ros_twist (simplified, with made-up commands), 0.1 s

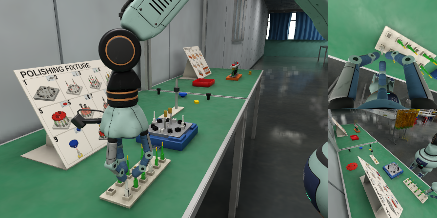R 429 269 76, 0 -1 -100, -7 -100 1, 17, tips 0 -16 146, 14 8 147, -14 8 146. Base. Camera 174 649 347, 39 -88 -29, -91 -41 0

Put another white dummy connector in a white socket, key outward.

twist: {linear: {x: 0.003, y: 0.007, z: -0.043}, angular: {x: 0.00, y: 0.00, z: 0.00}}
gripper: {position: 0.017}
thumb: {thumb_x: 0.000, thumb_y: 0.000, thumb_z: 0.000}
index: {index_x: 0.000, index_y: 0.000, index_z: 0.000}
middle: {middle_x: 0.000, middle_y: 0.000, middle_z: 0.000}
cmd_vel: {linear: {x: 0.000, y: 0.000}, angular: {z: 0.00}}
